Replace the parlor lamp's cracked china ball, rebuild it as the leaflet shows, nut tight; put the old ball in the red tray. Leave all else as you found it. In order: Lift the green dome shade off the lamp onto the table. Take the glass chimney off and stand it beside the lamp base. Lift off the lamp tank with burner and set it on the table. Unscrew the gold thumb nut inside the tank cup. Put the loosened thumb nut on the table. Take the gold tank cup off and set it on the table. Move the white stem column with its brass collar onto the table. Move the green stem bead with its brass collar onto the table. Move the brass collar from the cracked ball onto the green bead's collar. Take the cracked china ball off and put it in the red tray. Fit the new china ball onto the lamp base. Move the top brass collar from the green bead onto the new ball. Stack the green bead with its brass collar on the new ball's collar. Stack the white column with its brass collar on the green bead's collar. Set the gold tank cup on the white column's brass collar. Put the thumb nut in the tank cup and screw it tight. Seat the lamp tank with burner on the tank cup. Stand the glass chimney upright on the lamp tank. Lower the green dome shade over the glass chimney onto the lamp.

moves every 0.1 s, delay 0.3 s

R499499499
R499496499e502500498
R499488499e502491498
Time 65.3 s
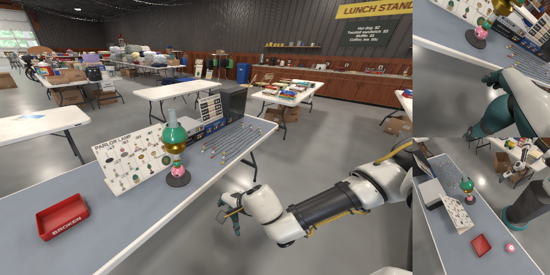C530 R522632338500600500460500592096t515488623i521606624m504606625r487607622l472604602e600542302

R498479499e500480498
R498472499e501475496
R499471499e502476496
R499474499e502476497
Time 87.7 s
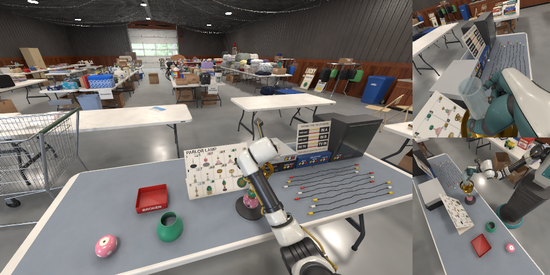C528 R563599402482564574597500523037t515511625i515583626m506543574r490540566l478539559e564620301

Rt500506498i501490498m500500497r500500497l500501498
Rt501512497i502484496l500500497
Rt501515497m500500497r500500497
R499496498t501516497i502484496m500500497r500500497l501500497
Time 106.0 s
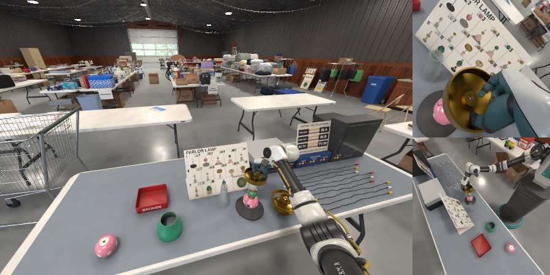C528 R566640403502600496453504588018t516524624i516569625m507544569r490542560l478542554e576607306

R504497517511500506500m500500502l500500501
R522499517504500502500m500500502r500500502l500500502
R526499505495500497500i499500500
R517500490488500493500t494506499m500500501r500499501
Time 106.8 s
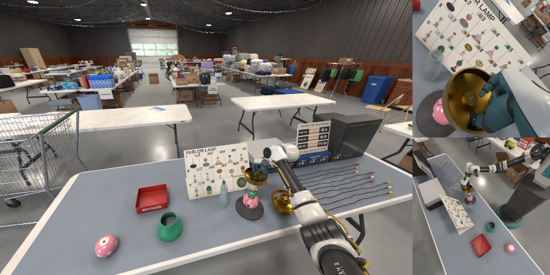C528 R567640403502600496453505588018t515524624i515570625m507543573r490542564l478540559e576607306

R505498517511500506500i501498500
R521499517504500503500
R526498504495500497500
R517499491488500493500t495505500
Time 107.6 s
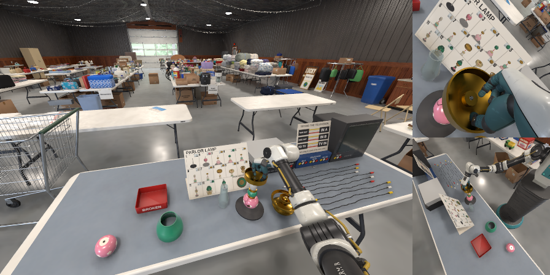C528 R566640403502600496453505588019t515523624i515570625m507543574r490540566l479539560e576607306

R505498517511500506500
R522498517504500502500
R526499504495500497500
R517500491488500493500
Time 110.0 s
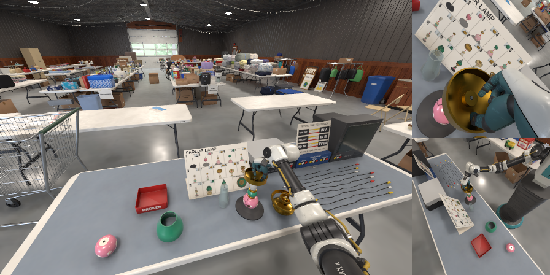C528 R567640403502600496453505588019t515523624i515570626m507544574r490540566l479539560e576607306

R505498517511500506500
R522499517504500503500
R525498504495500497500
R517499491488500493500t495506500
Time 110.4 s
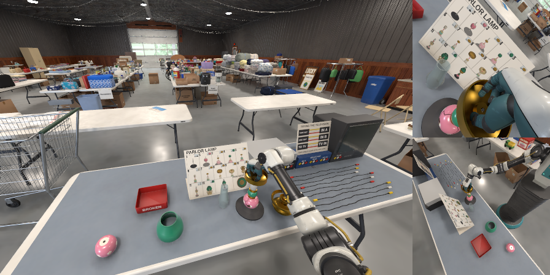C528 R559639403498600504452496588019t515523624i515571626m507544574r490540566l479539560e577611303

R495498481489500494500
R477497481496500497500t500501500
R473498493506500503500
R481498507512500507500
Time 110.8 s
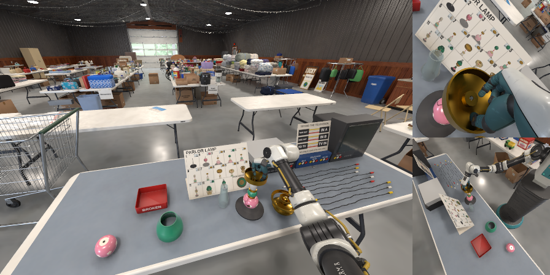C528 R566640403502600496452505588019t515523625i515570626m507544574r490540566l479539560e576607306

R504498517511500506500
R522499517504500502500
R526499504495500497500
R517499490488500493500t494506499
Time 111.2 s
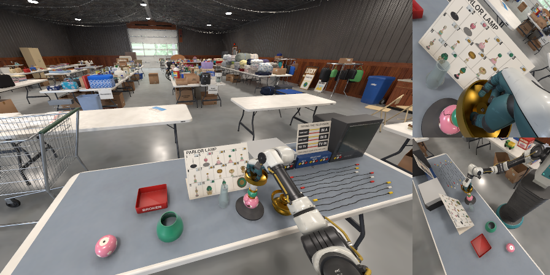C528 R559639403498600504453496588019t515523625i515571626m507544574r490540566l479539560e577611304

R495498481489500494500
R477497480t500501500
R478498484
hold
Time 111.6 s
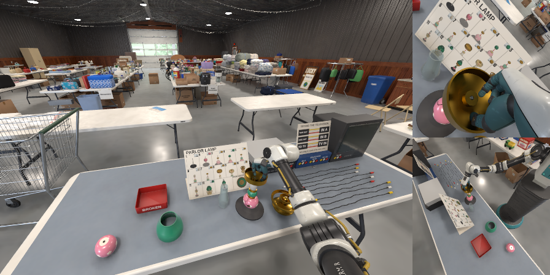C528 R566640403502600496453505588019t515523624i515570626m507544574r490540566l479539560e576607306

Ri500496499
Rt500499500i500499500
hold
Ri500498500
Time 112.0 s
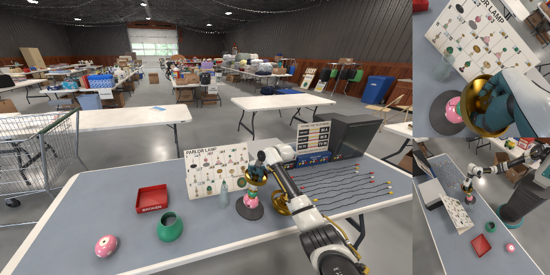C528 R561639399504600494453507588019t515524624i515571626m507544574r490540566l479539560e576610304

R497498504504500502500t501499500
R492498512511500506500
R498498518513499507500i499500500
R514498519i500501500
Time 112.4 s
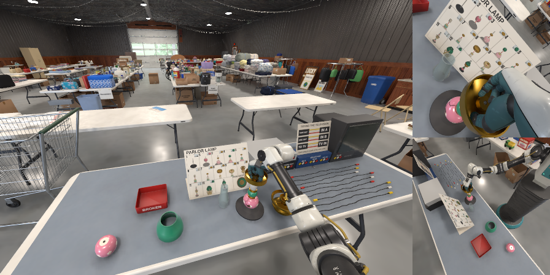C528 R561639399503600494453507588019t515523624i515571626m507544574r490540566l479539560e576610305

R524498510499500499500t499500500
R523499496491501494500t494505500
R506499485488500493500t495506499
R485498479t499502500
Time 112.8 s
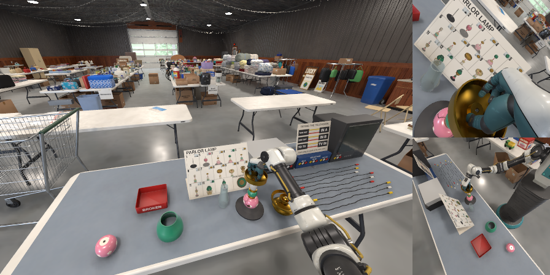C528 R562639406497600505452494587025t521517625i515570626m507544574r490540566l479539560e577610305

R474497486501500500500
R475498500510500506500
R492498513512500507500i501495499
R514498519508500505500i500499500
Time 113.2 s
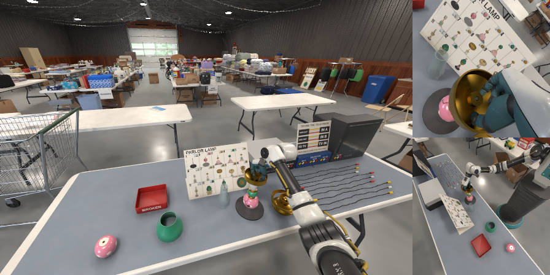C529 R563640400503600494452507588021t514523624i514575626m507544574r490540566l479539560e575608306

R525498512499500500500
R524499497491500494500
R506499485488500493500t496506499
R484498479492500495500t500501500
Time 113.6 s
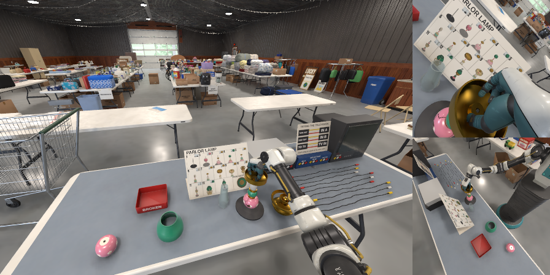C528 R562639406497600505453494588025t520517625i515571625m507544574r490540566l479539560e577610305

R473497486501500500500
R475498500510499506500
R493497513513499507500i500496500
R515498519i500499500
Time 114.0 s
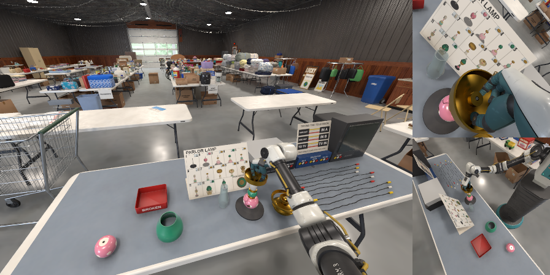C529 R563639400503600494453507588021t514523625i514575626m507544574r490540566l479539560e575608306

R525498511499500499500
R523499497490501494500t494505499
R506499485488500493500t496506499
R484498479t499502500
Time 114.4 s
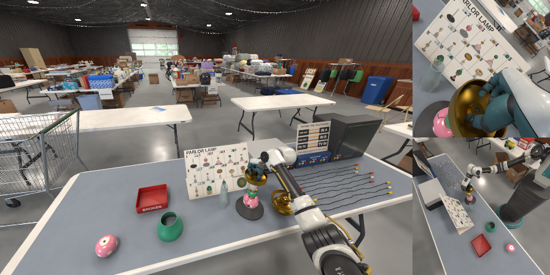C528 R562639406497600506452494587025t520517625i515571626m507544574r490540566l479539560e577610305

R474497486501500500500
R475498500510500506500t501499500
R493498513512500507500i501496499
R515498519508500505500
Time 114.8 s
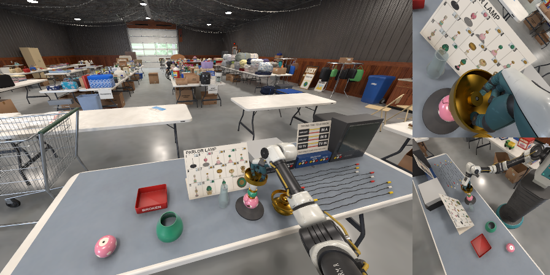C529 R563639400504600495452506588021t514524625i514575626m507544574r490540566l479539560e575608305

R525498512499500500500
R523499497491500494500t494505499i499501500
R506499485488500493500t495506499
R484498478492500495500t499502499
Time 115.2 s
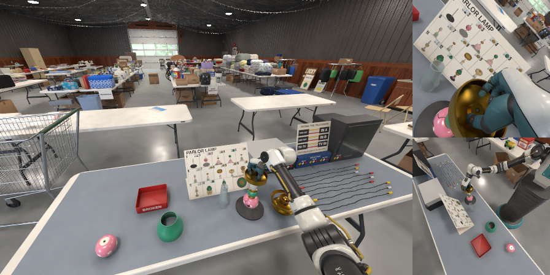C528 R563639406497600506453493588025t520517625i516570625m507544574r490540566l479539560e577610305

R474497486501500500500t501500500
R475498500510499505500i501497500
R493498513512500507500i501496500
R514498519508500505500
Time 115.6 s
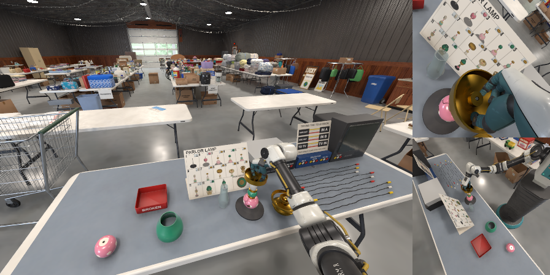C529 R563639400503600494453507588021t514524624i514575626m507544574r490540566l479539560e575608305

R525498512499500500500
R524498497490500494500t494505500
R507499485488500493500t495506499
R484498479t499502500
